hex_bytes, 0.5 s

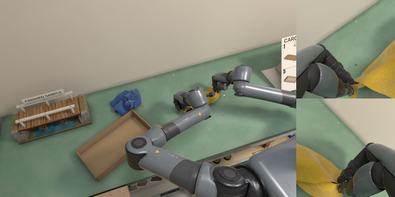R 299 964 830, 0 100 0, -49 0 87, 0, tips 15 39 124, 24 52 125, 6 50 125, -13 48 121. L 115 963 726, 0 100 0, 49 0 -87, 0, tips 16 -38 125, 24 -52 125, 6 -51 126, -13 -48 121. Camera 1027, -5 77 63, 100 7 0

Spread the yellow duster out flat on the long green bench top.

7FF804990800800800FFF8008008008008008008008008008008008007F7823980800800800FFF800800800800800800800800800800800800
